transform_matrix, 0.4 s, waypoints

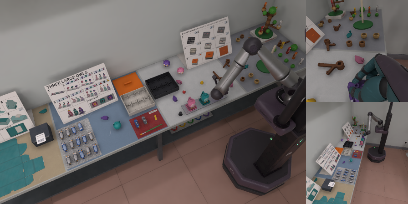R 410 243 92, 66 -5 -75, -11 -99 -3, 0, tips 15 36 124, 16 56 126, 7 44 67, -10 41 60, -21 40 54. Base. Camera -463 1087 1526, 54 -21 -81, -42 -90 -5
matrix: 0.743 -0.109 0.661 0.410 -0.101 -0.994 -0.050 0.243 0.662 -0.030 -0.749 0.092; gripper: 0.000; thumb: 0.015 0.036 0.124; index: 0.016 0.056 0.126; middle: 0.007 0.044 0.067; ring: -0.010 0.041 0.060; little: -0.021 0.040 0.054
base: 0.000 0.000 0.000

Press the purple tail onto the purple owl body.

matrix: 0.743 -0.110 0.660 0.411 -0.104 -0.993 -0.049 0.242 0.661 -0.032 -0.749 0.087; thumb: 0.015 0.041 0.123; index: 0.017 0.051 0.124
